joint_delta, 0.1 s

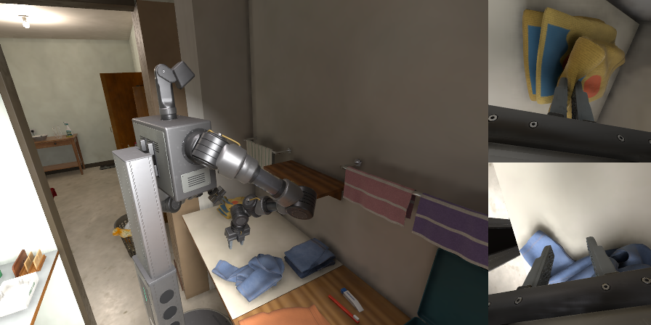R joints 51 33 -116 124 -37 -52 77, 240 -123 116, 7 30 -95, 97 -23 0, 50. L joints -4 -9 25 99 -26 -58 76, 478 296 89, 58 -8 -81, 79 -19 59, 8. Torso joints 931. Base. Camera -330 -919 874, 60 73 -33, 76 -64 -5

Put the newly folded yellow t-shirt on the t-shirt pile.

L495504496483513516490499
